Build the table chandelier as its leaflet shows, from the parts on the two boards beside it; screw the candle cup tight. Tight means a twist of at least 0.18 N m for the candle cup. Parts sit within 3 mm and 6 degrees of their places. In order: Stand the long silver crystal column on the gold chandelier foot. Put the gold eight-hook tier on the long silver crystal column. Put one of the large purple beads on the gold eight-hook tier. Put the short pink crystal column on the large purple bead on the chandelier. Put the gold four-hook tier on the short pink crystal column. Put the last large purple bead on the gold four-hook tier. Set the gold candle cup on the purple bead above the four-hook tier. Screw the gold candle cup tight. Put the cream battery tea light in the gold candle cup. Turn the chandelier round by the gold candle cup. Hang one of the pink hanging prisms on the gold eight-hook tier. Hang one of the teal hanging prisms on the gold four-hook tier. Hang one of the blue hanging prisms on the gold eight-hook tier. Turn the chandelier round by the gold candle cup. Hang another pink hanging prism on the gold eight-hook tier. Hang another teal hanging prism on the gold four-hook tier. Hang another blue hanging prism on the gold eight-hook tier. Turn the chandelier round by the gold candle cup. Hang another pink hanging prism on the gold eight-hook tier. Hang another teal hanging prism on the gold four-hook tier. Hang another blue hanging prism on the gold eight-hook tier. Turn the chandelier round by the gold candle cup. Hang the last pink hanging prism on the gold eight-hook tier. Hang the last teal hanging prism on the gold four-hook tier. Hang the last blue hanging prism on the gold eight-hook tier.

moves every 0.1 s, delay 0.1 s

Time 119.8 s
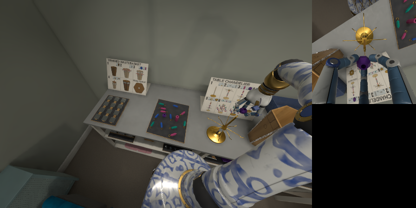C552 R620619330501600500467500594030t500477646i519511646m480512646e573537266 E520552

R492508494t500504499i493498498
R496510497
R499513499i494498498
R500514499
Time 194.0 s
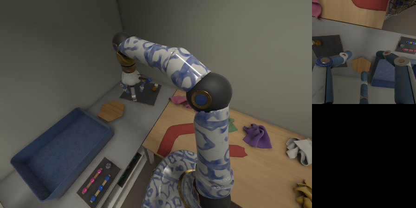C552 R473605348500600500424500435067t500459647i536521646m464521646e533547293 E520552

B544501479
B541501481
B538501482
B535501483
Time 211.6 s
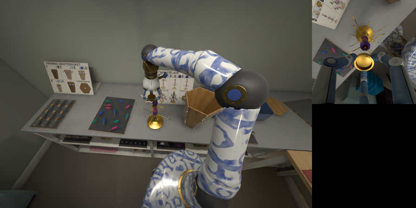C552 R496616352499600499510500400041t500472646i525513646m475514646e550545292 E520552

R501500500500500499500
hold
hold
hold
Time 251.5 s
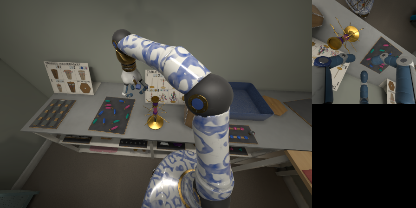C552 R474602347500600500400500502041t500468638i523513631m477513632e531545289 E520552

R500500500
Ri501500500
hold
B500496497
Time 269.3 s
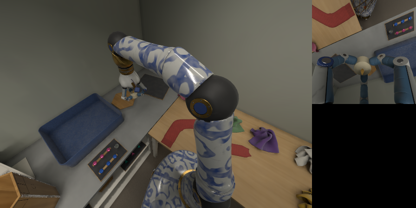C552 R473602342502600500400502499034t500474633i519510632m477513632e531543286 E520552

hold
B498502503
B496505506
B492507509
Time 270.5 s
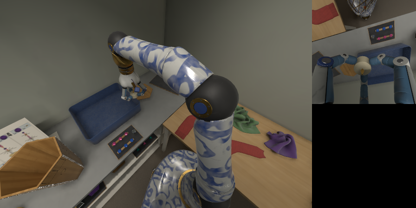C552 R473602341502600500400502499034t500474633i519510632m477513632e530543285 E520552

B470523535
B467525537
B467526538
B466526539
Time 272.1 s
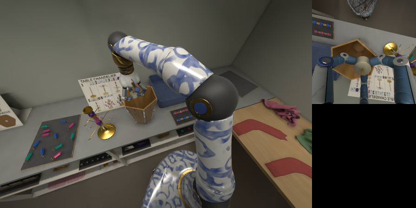C552 R473602342502600500400502499034t500474633i519510632m477513632e531543286 E520552

B475520530
B477518527
B479516524
B482515521
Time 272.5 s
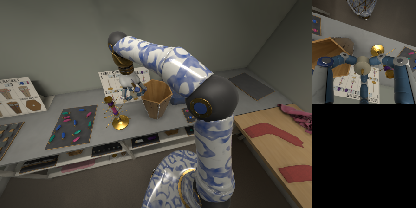C552 R473602341502600500400502499034t500474633i519510632m477513632e531543285 E520552

B485513518
B487510515
B490507511
B493505508
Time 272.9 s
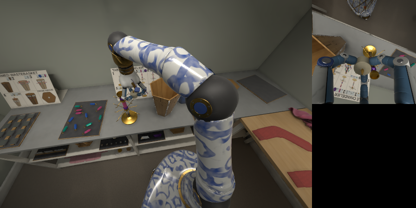C552 R473602341502600500400502499034t500474633i519510632m477513632e531543285 E520552

B496503504
B499502502
B500504502
B500507503
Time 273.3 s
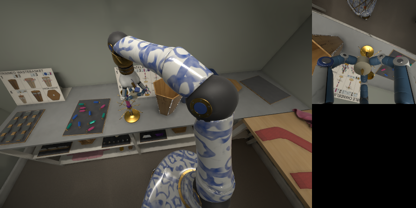C552 R473602342502600500400502499034t500474633i519510632m477513632e531543286 E520552

B500511505
B500515507
B499519509
B499522511
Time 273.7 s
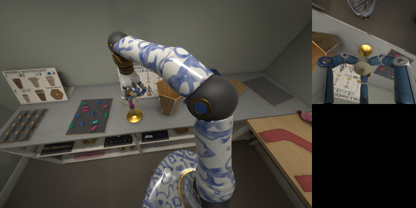C552 R473602342502600500400502499034t500474633i519510632m477513632e530543286 E520552

B499526513
B499530515
B499532516
B498536517
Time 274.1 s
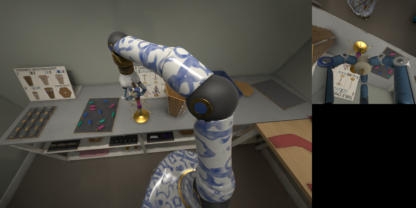C552 R473602341502600500400502499034t500474633i519510632m477513632e530543285 E520552

B498539519
B498540520
B498542521
B498544521
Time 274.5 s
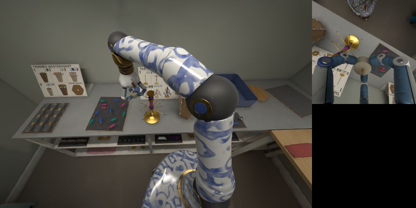C552 R473602341502600500400502499034t500474633i519510632m477513632e531543285 E520552

B498546522
B497548524
B497548524
B498548524
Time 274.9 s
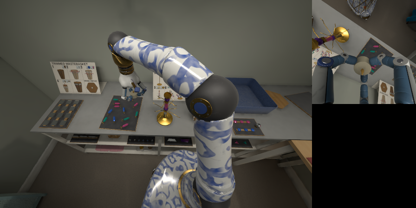C552 R473602341502600500400502499034t500474633i519510632m477513632e530543285 E520552

B498549524
B497548523
B497547523
B498546523
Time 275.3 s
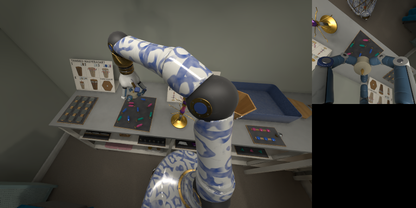C552 R473602341502600500400502499034t500474633i519510632m477513632e531543285 E520552

B498545522
B498544522
B498542521
B498540519
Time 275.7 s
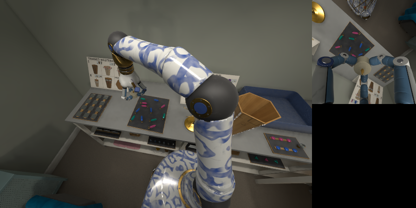C552 R473602341502600500400502499034t500474633i519510632m477513632e531543285 E520552

B498538518
B498535517
B498531516
B499528514
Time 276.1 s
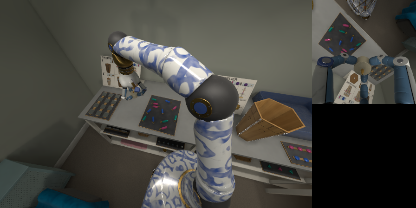C552 R473602341502600500400502499034t500474633i519510632m477513632e531543285 E520552

B499525512
B499522510
B499518509
B500513507
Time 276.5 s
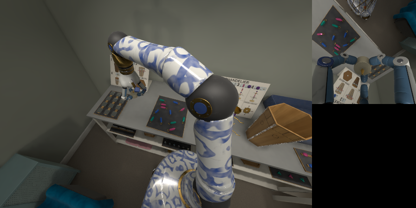C552 R473602341502600500400502499034t500474633i519510632m477513632e531543285 E520552

B500509505
B500506503
hold
hold
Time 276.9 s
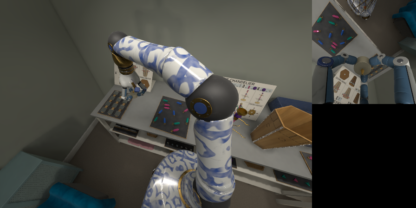C552 R473602341502600500400502499034t500474633i519510632m477513632e531543285 E520552

hold
hold
hold
hold
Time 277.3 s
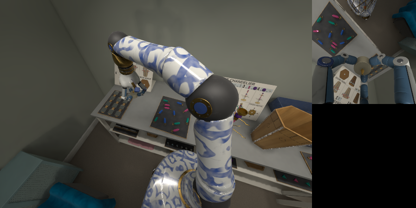C552 R473602341502600500400502499034t500474633i519510632m477513632e531543285 E520552

R508500499500503500500
R518501499500507500500
R533503497500514500500
R547504496500520500500
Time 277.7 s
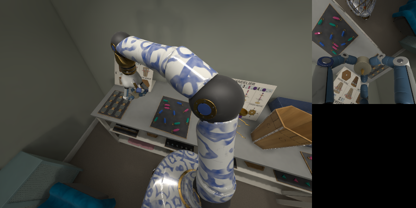C552 R477603341502600500400502504034t500474633i519510632m477513632e533541284 E520552

R557505495500523500500i497499498m503495498
R561505496500525499500t500504498
R563505496500526499500i496498497m504494497
R563506495500526499500i497498498
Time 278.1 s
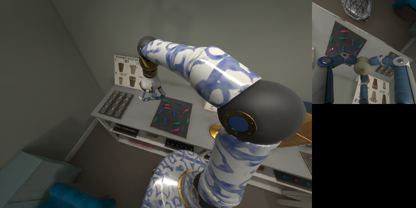C552 R500605340502600500407501537033t500474633i519510631m477513633e542535271 E520552

R564506495500527499500m505495497
R563506495500527499500
R563506495500526499500
R563505496500526499500
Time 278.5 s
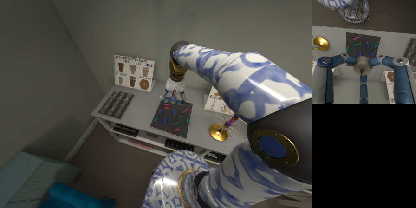C552 R528608338502600500429501571033t500474633i518510631m477512632e547532260 E520552

R563506496500526498500
R564506495500526498500
R563506495500526499500
R563506496501526499500i498499499
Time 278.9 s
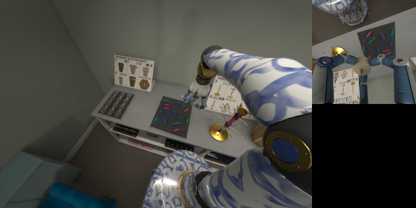C552 R555611336502600499462501593033t500474633i518510631m477512632e549532257 E520552

R563506496501526498500
R563506496500526498500
R563507496500526498500
R563506496501525498500
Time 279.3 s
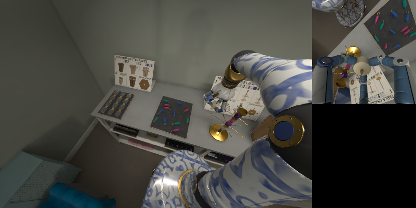C552 R583613334502600499502501600033t500474633i518510631m477512632e554532261 E520552

R563505495501523499500
R562505496500520499500
R554505497500515499500i499498500m506496497
R542503498501510498500
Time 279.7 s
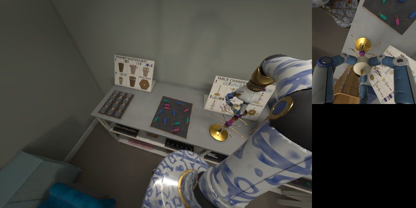C552 R610616332502600499536500593033t500474633i518510631m477512632e562535269 E520552

R526501498501505498500
R513501500500502499500
Ri498499499m504496497
R501500501t500503498i499500499m503496498
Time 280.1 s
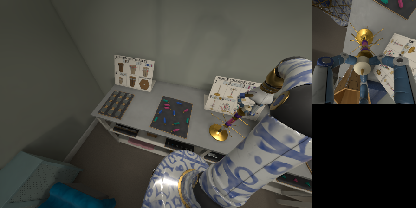C552 R623617331503600499545499589033t500474633i519510631m477513632e567538273 E520552

hold
hold
Ri499500500
hold
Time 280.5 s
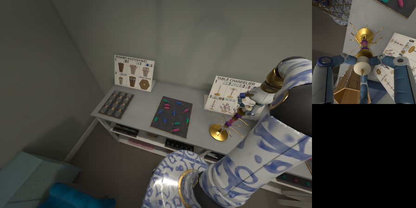C552 R623617332503600499545499589034t500474632i519510631m477513632e567538273 E520552

hold
R500501500
R500502501500500501500
R500504501
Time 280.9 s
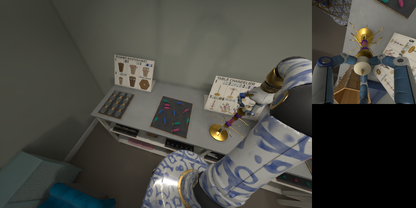C552 R623617332503600499545499589034t500474632i519510632m477513632e567538273 E520552

R500505502500500502500
R499505502500500502500i498499499m504496498
R500505502500500502500
R500505502500500502500t500504499
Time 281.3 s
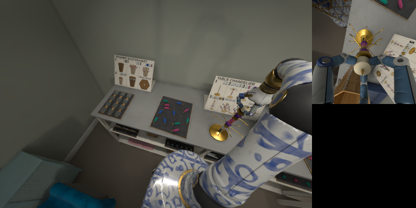C552 R623619332501600499545501589034t500474632i519510632m477513632e569539275 E520552

R500505501
R500505500
R500505500
R500505500
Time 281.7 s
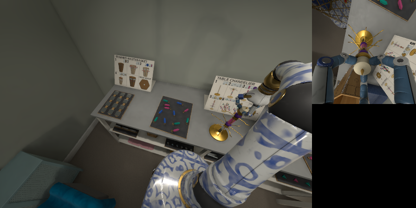C552 R623622333499600499545502589034t500474633i519510631m477513632e570539276 E520552

R500505500
R500504500
R500500500
Rm505496498
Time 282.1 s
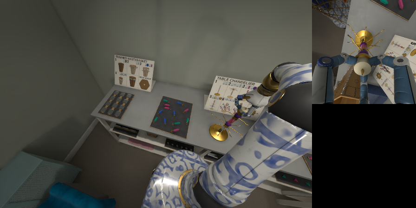C552 R623623333499600499545501589033t500474632i519510631m477513632e570540277 E520552

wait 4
Rm504497498
R499500500t500501500i499500500m502499500
Rt500499500i501500500m499500500
Ri501501500m499500500
Rt500498500i502501500m498501500
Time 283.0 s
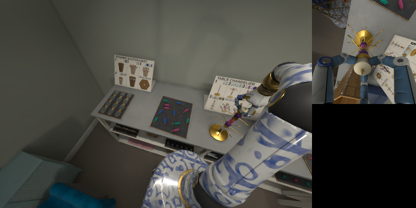C552 R623623333499600499545501589035t500473633i520510632m477514632e570540276 E520552

Rt500497500i502502500m498501500
Rt500494500i506503500m495503502
Rt500490505i511507507m489506510
Rt500487509i512507510m487507512
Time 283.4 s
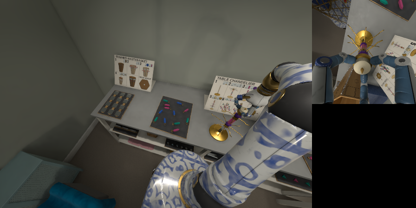C552 R623623333499600499545501589040t500470633i522512632m475514632e570540276 E520552

Rt500493508i509506509m484509514
Rt500498504m480511512
Rm477513511
Rt500500501m476514509
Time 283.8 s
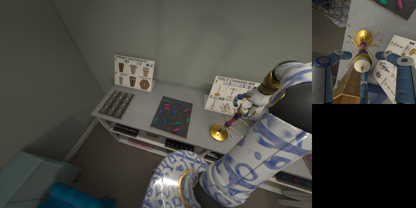C552 R623621333500600499545500589057t500460641i534520642m475515639e570539276 E520552

Rt500500501m475514508
Rt500501500m474515507
Rt500501499m501500497
Rt500499499m512493494
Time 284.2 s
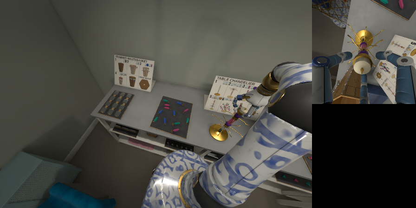C552 R623623333500600499545501589074t500461642i535520642m452527648e569539276 E520552

Rt500499500m513493494
Rm507496496
Rm503498499
hold
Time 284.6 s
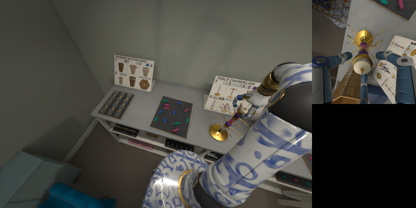C552 R623623333499600499545501589065t500460642i535520642m464521642e570540276 E520552

R501503499
R501508498
R501514498501500499500
R501518498t500502498i498499497m502499497
